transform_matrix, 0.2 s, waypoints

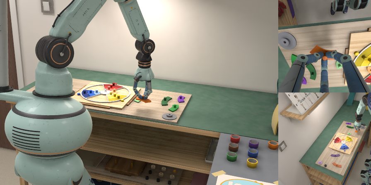R 323 -259 79, 0 0 -100, 58 82 0, 7, tips 0 -12 145, 11 6 146, -10 5 145. Base. Camera -1238 -747 734, 89 29 -36, 32 -95 2
matrix: -0.815 0.579 0.000 0.323 0.579 0.815 -0.003 -0.259 -0.002 -0.002 -1.000 0.079; gripper: 0.007; thumb: 0.000 -0.012 0.145; index: 0.011 0.006 0.146; middle: -0.010 0.005 0.145
base: 0.000 0.000 0.000

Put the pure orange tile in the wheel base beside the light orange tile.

matrix: -0.702 0.712 0.000 0.356 0.712 0.702 -0.003 -0.218 -0.002 -0.002 -1.000 0.079; gripper: 0.001; thumb: 0.000 -0.003 0.141; index: -0.003 -0.002 0.137; middle: 0.003 -0.002 0.137
base: -0.001 0.000 0.000
